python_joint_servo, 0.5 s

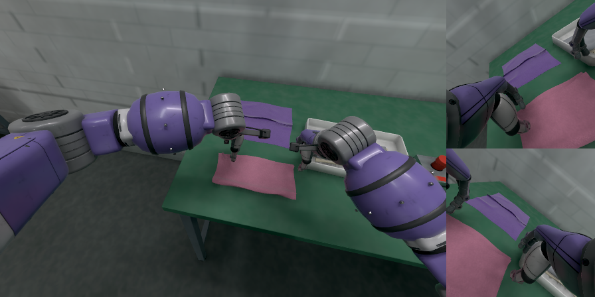R joints 53 31 -42 105 21 -80 42, 528 -131 72, -1 0 -100, 100 4 -1, 50, tips 15 20 124, 23 87 126, 6 82 126, -10 40 66. L joints 82 31 -79 99 37 -79 72, 520 61 71, -12 -1 -99, -99 -4 12, 33, tips 15 -21 124, 22 -58 121, 6 -80 125, -10 -40 66. Torso joints 475. Base. Head 12 50. Camera 140 16 540, 63 13 -77, 21 -98 0
right.servo_j([0.924, 0.542, -0.727, 1.840, 0.365, -1.401, 0.732])
right.gripper.move(0.050)
right.move_thumb(0.015, 0.020, 0.124)
right.move_index(0.023, 0.087, 0.126)
right.move_middle(0.006, 0.082, 0.126)
right.move_ring(-0.010, 0.040, 0.066)
left.servo_j([1.427, 0.533, -1.385, 1.733, 0.637, -1.378, 1.252])
left.gripper.move(0.033)
left.move_thumb(0.015, -0.021, 0.124)
left.move_index(0.022, -0.058, 0.121)
left.move_middle(0.006, -0.080, 0.125)
left.move_ring(-0.010, -0.040, 0.066)
torso.move(0.475)
base.move(0.000, 0.000, 0.000)
head.move(0.209, 0.874)

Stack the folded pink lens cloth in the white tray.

right.servo_j([0.791, 0.568, -0.752, 2.045, 0.280, -1.508, 0.846])
right.gripper.move(0.029)
right.move_thumb(0.015, 0.026, 0.123)
right.move_index(0.023, 0.075, 0.125)
right.move_middle(0.006, 0.070, 0.125)
right.move_ring(-0.010, 0.039, 0.065)
left.servo_j([1.350, 0.677, -1.439, 1.993, 0.506, -1.401, 1.373])
left.move_thumb(0.015, -0.023, 0.124)
left.move_index(0.024, -0.072, 0.125)
left.move_middle(0.007, -0.071, 0.125)
left.move_ring(-0.009, -0.040, 0.066)
